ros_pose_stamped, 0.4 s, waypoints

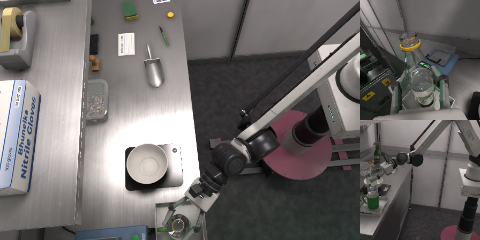R 787 467 1126, 65 66 -38, 72 -70 0, 56. Base. Camera 768 484 1964, -2 -39 -92, -100 9 -1
pose: {position: {x: 0.7870, y: 0.4670, z: 1.1255}, orientation: {x: -0.764, y: -0.324, z: -0.515, w: 0.215}}
gripper: {position: 0.0560}
base: {forward: 0.0000, left: 0.0000, turn_left: 0.000}

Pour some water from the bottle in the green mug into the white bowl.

pose: {position: {x: 0.8084, y: 0.3845, z: 1.1282}, orientation: {x: -0.790, y: -0.357, z: -0.486, w: 0.115}}
gripper: {position: 0.0469}
